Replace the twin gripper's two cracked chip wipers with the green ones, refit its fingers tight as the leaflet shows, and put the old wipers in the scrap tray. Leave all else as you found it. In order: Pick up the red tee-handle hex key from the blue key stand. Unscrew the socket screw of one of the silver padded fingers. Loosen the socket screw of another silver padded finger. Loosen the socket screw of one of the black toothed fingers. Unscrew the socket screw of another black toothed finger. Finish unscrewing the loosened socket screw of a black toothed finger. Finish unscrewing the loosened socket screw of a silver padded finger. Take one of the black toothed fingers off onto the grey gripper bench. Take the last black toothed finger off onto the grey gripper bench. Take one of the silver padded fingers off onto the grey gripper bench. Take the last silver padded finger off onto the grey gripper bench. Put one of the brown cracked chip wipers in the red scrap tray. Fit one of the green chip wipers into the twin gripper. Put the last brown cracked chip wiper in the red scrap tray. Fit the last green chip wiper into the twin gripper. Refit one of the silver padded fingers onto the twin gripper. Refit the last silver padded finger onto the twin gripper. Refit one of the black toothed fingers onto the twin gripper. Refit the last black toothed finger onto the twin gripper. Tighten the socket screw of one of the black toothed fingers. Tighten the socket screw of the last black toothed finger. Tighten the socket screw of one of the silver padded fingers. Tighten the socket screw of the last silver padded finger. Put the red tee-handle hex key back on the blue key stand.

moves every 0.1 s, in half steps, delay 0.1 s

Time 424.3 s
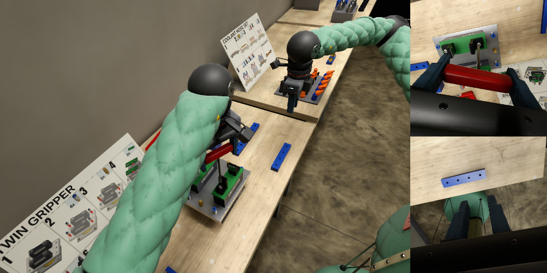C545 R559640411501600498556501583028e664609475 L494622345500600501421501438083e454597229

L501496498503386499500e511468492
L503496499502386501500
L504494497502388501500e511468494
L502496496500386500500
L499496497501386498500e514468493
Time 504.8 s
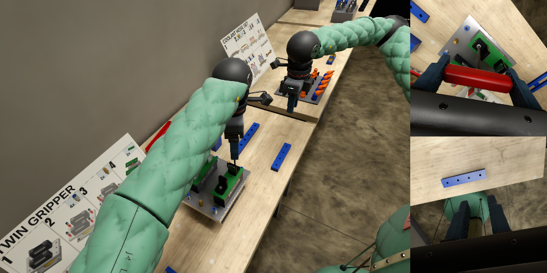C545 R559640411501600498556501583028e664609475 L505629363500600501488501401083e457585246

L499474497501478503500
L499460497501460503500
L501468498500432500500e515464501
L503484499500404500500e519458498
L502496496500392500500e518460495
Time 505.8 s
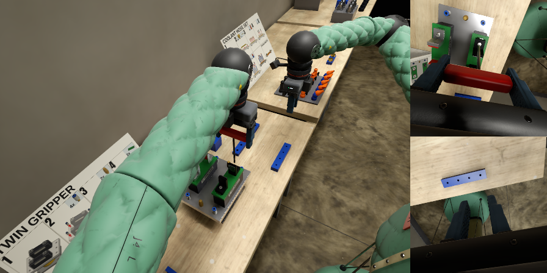C545 R559640411501600498556501583028e664608475 L504624363499600500589501455083e465567243

L500496496500388500500e528454498
L502496496502398501500
L502496496502436501500
L500498496500474500500
L499498497
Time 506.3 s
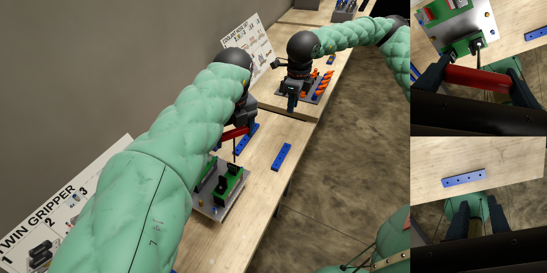C545 R559640411501600498556501583028e664609475 L504623363499600500592501540083e473556241

hold
hold
hold
hold
L504496497
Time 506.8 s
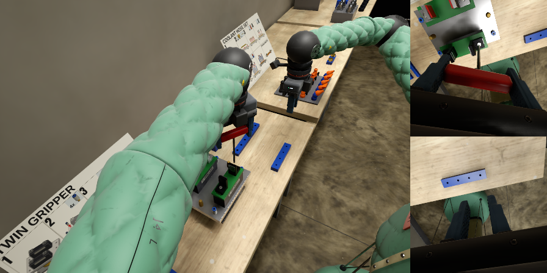C545 R559640411501600498556501583028e664609475 L504623363499600499591501541083e473556241

hold
hold
hold
L500510496
L500520496
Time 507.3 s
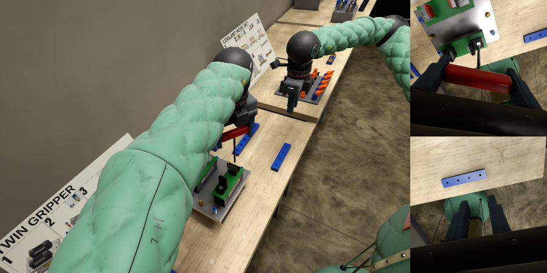C545 R559640411501600498556501583028e664609475 L505623363499600499591501541083e473556241

L501520498
L501512498
L502508496e498504510
L503504495
L503502495
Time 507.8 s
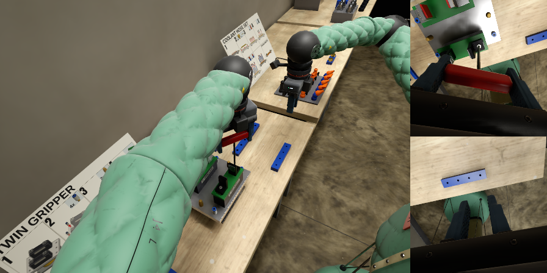C545 R559640411501600498556501583028e664609475 L505628363499600499591501541083e472557242

L502504496
hold
hold
hold
L501498498500540500500
L501498498500580500500e472544513
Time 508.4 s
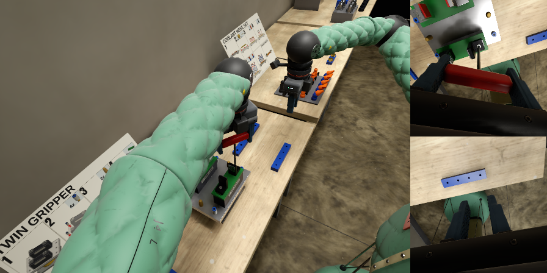C545 R559640411501600498556501583028e664609475 L505629363499600500591501541083e472557242

L499498497500598500500
L499498497501598498500e469552510
L502498496501590498500
L502498496502574501500
L502498496502560501500e482532509
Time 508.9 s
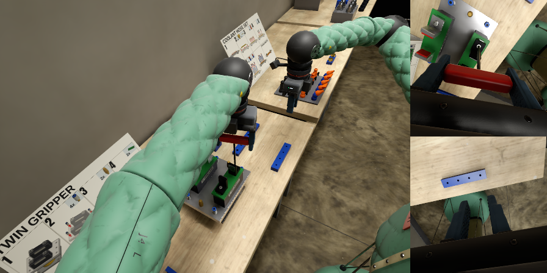C545 R559640411501600498556501583028e663609475 L505629363499600500593501465083e465568243

L502500496501556498500
L501500498501554498500
L501498498501554498500e486528511
L501498498501554498500
L502498496501554498500
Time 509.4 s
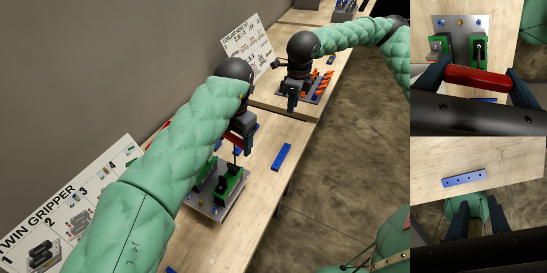C545 R559640411501600498556501583028e664609475 L505629363499600500565501424083e462574244

L502498496501554498500
L502500496501550498500
L502500496501534498500
hold
hold
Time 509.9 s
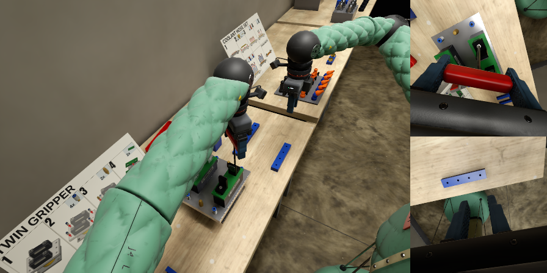C545 R559640411501600498556501583028e664608475 L505629363499600501532501405083e460579245

L502492496498490499500e504494506
L501482498498474499500e508484506
L494466504500464500500e510478507
L481454511500462500500e511476510
L461468522500462500500e507486514
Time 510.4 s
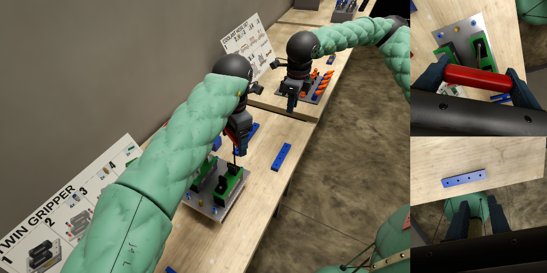C545 R559640411501600498556501583028e664609475 L504626364499600501545501411083e461575245

L444484531502460501500e501498521
L435496536502460501500e499504526
L436500536500462500500e500502529
L444498534500462500500e503500532
L456498528502458501500e502498528
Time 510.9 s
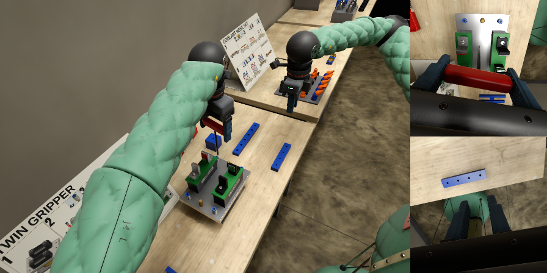C545 R559640411502600498556501583028e664609475 L490622372500600500573500432083e463573249

L474496517502434501500e509486519
L494496504502408501500e516472512
L501494498501396503500
L502494496500392500500e522464510
L501496498500390500500
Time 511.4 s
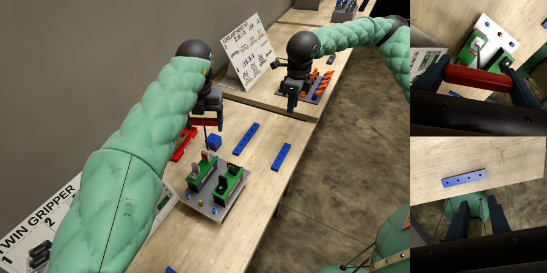C545 R559640411501600498556501583028e664609475 L484622377499600500600501492083e467566251

L501498498500388500500e526460510
L501498498500392500500
L502494496500390500500e530458512
L502496496502392501500
L501496498502390501500e537454515
